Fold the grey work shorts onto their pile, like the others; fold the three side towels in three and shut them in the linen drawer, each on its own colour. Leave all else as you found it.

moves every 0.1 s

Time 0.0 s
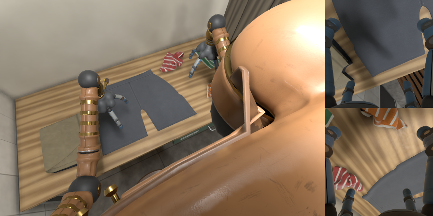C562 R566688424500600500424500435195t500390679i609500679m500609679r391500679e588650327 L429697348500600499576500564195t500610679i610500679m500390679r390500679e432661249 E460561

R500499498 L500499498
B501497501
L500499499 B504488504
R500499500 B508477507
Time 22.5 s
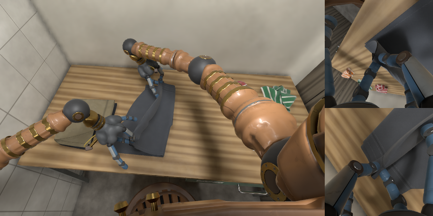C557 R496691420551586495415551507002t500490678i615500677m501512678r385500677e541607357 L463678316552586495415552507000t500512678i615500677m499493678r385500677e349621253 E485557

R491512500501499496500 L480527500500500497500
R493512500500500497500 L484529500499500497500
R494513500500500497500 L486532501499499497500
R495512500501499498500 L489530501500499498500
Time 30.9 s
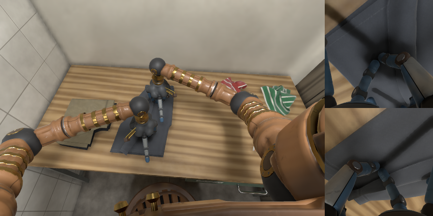C557 R496703391500600500401500487003t500489678i646500657m500511678r354500657e585634338 L478703335500600501401500488004t500512679i643500661m500489679r356500660e383630293 E485557

R484501502 L482499504
R484501502 L481498504
R485500502 L482498504
R486499503 L483499505
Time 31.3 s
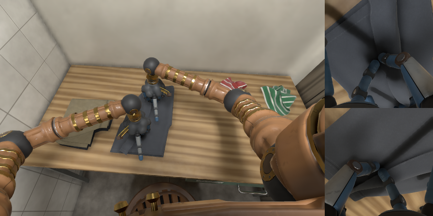C557 R489703392501600499401501487003t500489678i646500657m500511678r354500657e579633340 L470703337500600501401501488004t500512679i643500661m500489679r356500660e377628290 E485557

R485499504e485493509 L484499505
R485499504 L483499505
R484499504 L483498505
R485500504 L484498505
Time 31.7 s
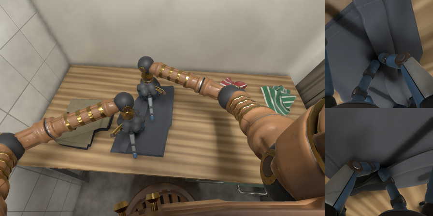C557 R482703394501600499401500487003t500489678i646500657m500511678r354500657e573631343 L463702340500600501401500488004t500512679i643500661m500489679r356500660e373626287 E485557

R488500503 L487498504
R492498503 L491499502
R497498502 L496499501
hold
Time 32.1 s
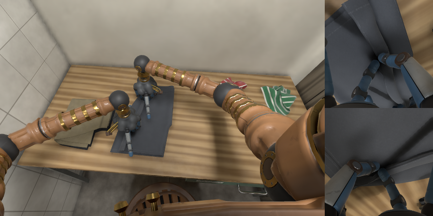C557 R478703396501600500401501487003t500489678i646500657m500511678r354500657e569630345 L458702342501600501401501488004t500512679i643500661m500489679r356500660e371625286 E485557

hold
hold
hold
hold
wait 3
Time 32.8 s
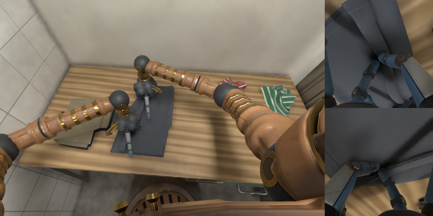C557 R478703396500600500401500487003t500489678i646500657m500511678r354500657e569630345 L458702342500600501401500488004t500512679i643500661m500489679r356500660e371625286 E485557

R496500500 L498501500
R492500502 L494502501
R488499503 L490503503e495496499
R485499504 L487504504
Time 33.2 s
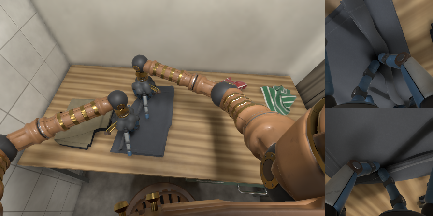C557 R475703397500600500401500487003t500489678i646500657m500511678r354500657e566629346 L456703343500600501401500488004t500512679i643500661m500489679r356500660e369624285 E485557

R483498504 L485503503
R483498504 L485501503
R483499504 L484500504t500501500
R483500504 L483499505
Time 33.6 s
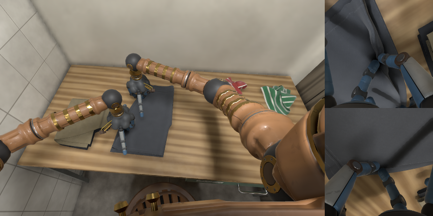C557 R467703400501600499401501487003t500489678i646500657m500511678r354500657e557627348 L449704345500600501401501488003t500511679i643500661m500489679r356500660e366623283 E485557

R482499505 L483499504
R483498506 L485499503
R487498504 L487499502
R492499502 L490498502m499500499
